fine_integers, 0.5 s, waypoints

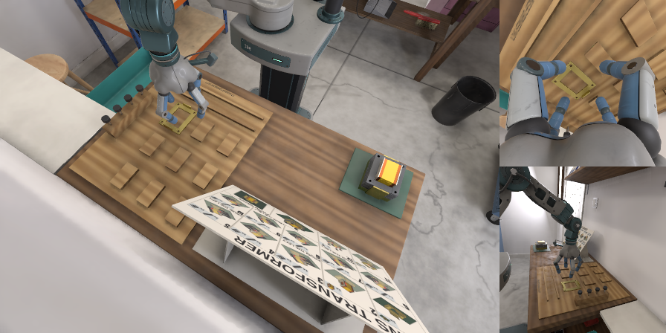R 476 -40 88, 0 1 -100, 100 0 0, 84, tips 0 -51 157, 52 0 158, 0 52 157, -51 0 157. Base. Camera 758 335 617, -37 -21 -91, -51 86 1
47640,-4003,8830,-22192,-22170,-40,8420,0,-5144,15731,5188,0,15757,0,5176,15732,-5135,0,15736,0,0,0

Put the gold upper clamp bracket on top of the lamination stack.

48335,-8395,6575,-22247,-22145,-14,8416,0,-5167,15734,5247,0,15729,0,5163,15750,-5174,0,15740,-7,2,0
